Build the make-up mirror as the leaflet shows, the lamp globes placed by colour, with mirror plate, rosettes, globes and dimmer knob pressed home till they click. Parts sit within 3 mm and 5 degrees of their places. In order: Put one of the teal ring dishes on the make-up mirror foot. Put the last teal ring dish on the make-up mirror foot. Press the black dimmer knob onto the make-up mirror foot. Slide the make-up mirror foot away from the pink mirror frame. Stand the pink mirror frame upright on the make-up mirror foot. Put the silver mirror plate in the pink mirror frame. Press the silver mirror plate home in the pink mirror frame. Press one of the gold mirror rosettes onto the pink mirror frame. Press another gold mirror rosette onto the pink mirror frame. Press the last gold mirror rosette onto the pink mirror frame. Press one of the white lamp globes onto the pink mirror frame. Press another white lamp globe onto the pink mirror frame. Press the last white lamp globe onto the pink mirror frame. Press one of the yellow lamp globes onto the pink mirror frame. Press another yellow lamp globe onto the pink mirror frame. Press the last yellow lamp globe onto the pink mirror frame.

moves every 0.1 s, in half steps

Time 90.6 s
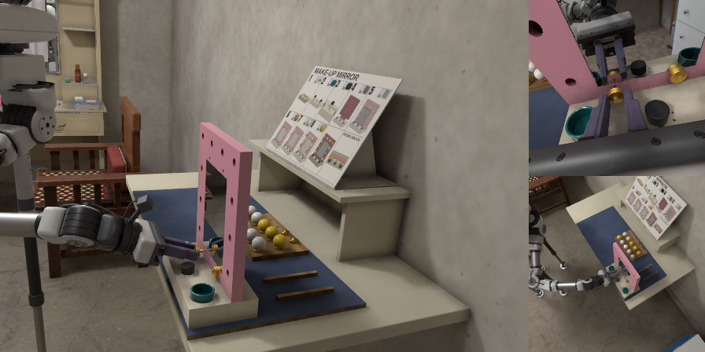C517 R470605465587534535538500407021e331592466

hold
hold
R503500500
R507502502
R510504503
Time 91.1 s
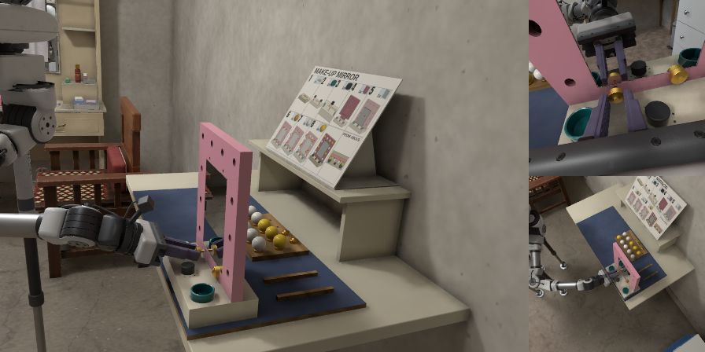C517 R470605465587534536538500407021e332592466

R511504504
R512502506
R513500508
R511500504
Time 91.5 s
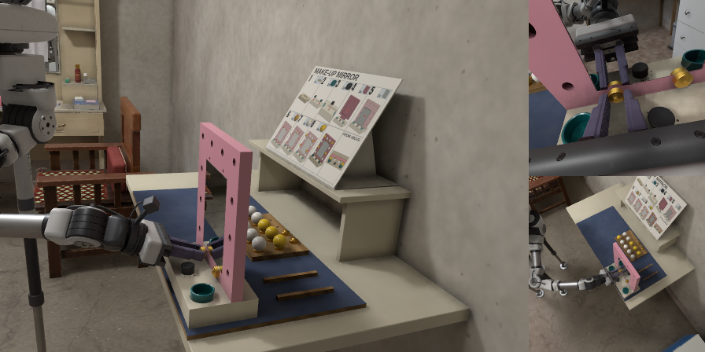C517 R473605467587534536538500407021e334592466

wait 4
R500502500
hold
hold
R500502500500500500514
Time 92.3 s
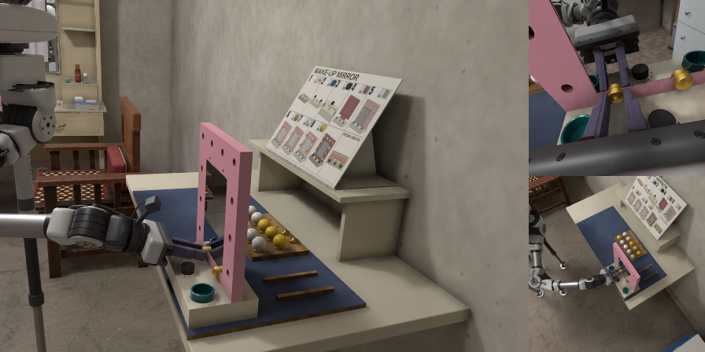C517 R473605467587534535538500407021e334592466

R500502500500500500508
hold
hold
R487494500494498499500
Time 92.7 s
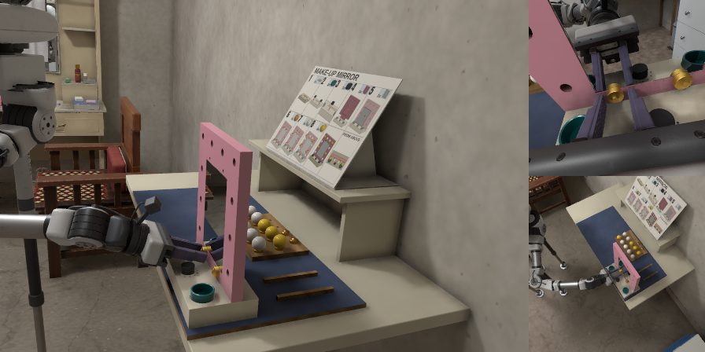C517 R473605466587534535538500407032e334592466

R466484491486496495500
R450466497474490489500
R449444518458482481500
R456426541445476476500
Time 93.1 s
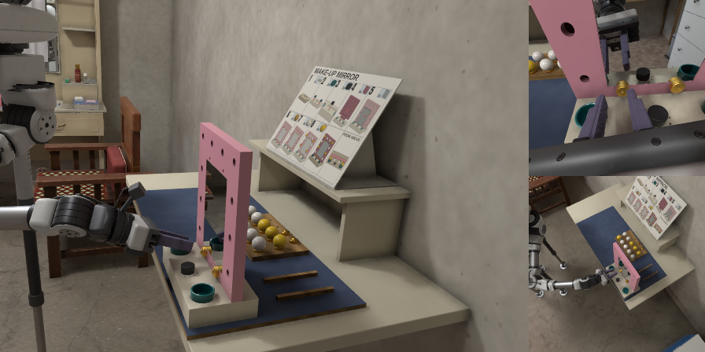C517 R464599467587534535543480412029e326592467

R466414555439476476505e466466495
R473406568438476474500e476454491
R479400576438474474500e484452489
R487406580438474477500
